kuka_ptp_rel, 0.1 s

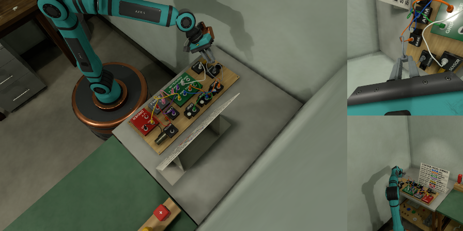R joints -53 -2 107 -29 42 -58, 537 509 168, 60 24 -77, -59 -51 -62, 17. Camera 1059 23 1019, -39 18 -90, 55 84 -7

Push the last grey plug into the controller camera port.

PTP_REL {A1 -0.19, A2 -0.88, A3 1.06, A4 -1.01, A5 0.22, A6 -2.88}
GRIP(0.0)
